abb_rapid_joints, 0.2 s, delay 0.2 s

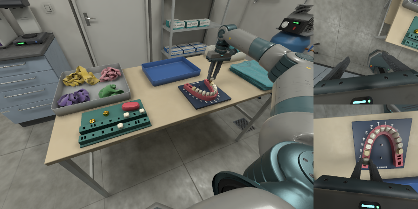R joints 89 69 -81 65 -94 96 -165, 591 -680 80, 0 0 -100, 32 95 0, 25. L joints 116 72 -85 117 112 -113 69, 440 421 264, 0 0 -100, 33 -94 0, 128. Torso joints 630. Base. Head -28 44. Camera 127 -39 520, 64 -33 -69, -46 -89 0
T_ROB_R: MoveAbsJ [88.5,68.7,-81.3,65.5,-93.5,96.3,-164.9], vmax, fine, tool0;
T_ROB_R: g_MoveTo 24.8;
T_ROB_L: MoveAbsJ [116.4,71.5,-84.6,116.5,112.4,-112.9,69.4], vmax, fine, tool0;
T_ROB_L: g_MoveTo 128.0;
Set_torso [630.4];
Set_base [0.0,0.0,0.0];
Set_head [-27.6,43.8];

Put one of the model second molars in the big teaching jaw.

T_ROB_R: MoveAbsJ [87.3,68.9,-81.4,65.8,-93.4,94.9,-164.8], vmax, fine, tool0;
T_ROB_R: g_MoveTo 0.0;
Set_head [-27.5,43.7];
